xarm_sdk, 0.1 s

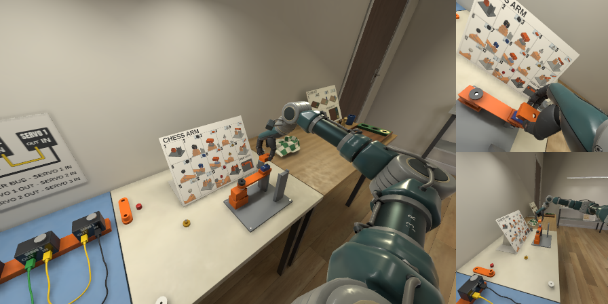R 432 -592 966, -11 7 -99, 98 -15 -12, 25, tips 15 25 124, 24 65 125, 6 66 125, -10 42 56, -22 41 51. Base. Head -44 33. Camera 115 -69 1369, 60 -58 -54, -70 -72 0
arm.set_servo_cartesian([431.8, -592.2, 966.3, -173.1, -3.1, 80.9])
arm.set_gripper_position(225)
arm.move_thumb(14.9, 25.3, 124.1)
arm.move_index(24.0, 65.4, 125.2)
arm.move_middle(6.3, 66.0, 124.9)
arm.move_ring(-9.7, 42.0, 56.1)
arm.move_little(-21.7, 41.1, 51.4)
base.move(0.0, 0.0, 0.0)
head.move(-44.1, 32.7)

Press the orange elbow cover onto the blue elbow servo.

arm.set_servo_cartesian([431.6, -593.7, 954.2, -173.1, -2.4, 80.4])
arm.set_gripper_position(95)
arm.move_thumb(17.0, 48.6, 117.1)
arm.move_index(22.2, 53.0, 121.6)
arm.move_middle(5.3, 54.6, 120.2)
arm.move_ring(-9.8, 42.1, 55.7)
arm.move_little(-21.0, 40.2, 52.3)
base.move(0.0, -0.1, 0.0)
head.move(-44.0, 32.7)
